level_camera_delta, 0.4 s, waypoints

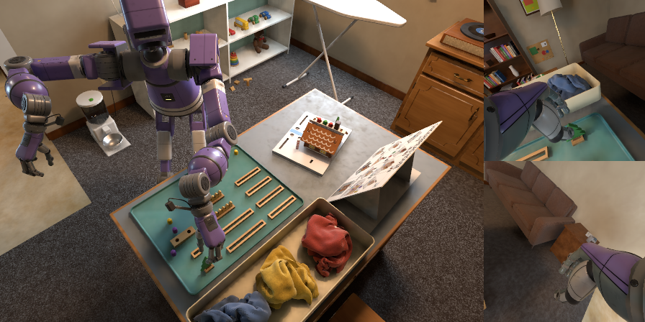R -694 814 675, 0 100 0, -41 0 -91, 34, tips 15 22 125, 24 71 126, 6 71 125, -10 40 66. L -114 883 390, -17 97 -19, -66 3 75, 28, tips 15 -25 125, 23 -68 126, 7 -68 125, -10 -40 66. Base. Camera 1816, 0 76 65, 100 1 0

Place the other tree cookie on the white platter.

R500500500500500500501t500500500i500500500m500500500r500500499 L499539499499500501501t500501500i500499500r500500500 B500500500
